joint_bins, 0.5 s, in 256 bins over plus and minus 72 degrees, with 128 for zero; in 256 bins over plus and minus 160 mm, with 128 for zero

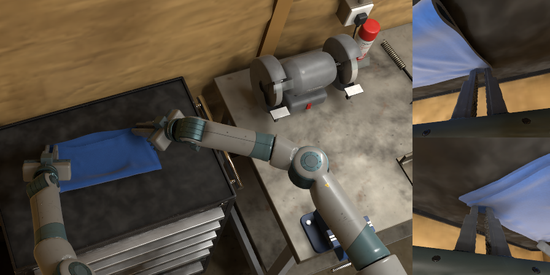R joints 92 -3 -97 52 78 -44 26, 868 180 985, 56 42 -71, -60 80 0, 13. L joints -65 137 33 67 156 -16 -37, 883 452 986, 73 -23 -64, 30 95 0, 12. Torso joints 663. Camera -18 534 2753, 39 -27 -88, -38 -92 12

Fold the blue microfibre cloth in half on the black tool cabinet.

132 132 126 136 129 127 133 33 133 127 125 131 127 126 129 33 127
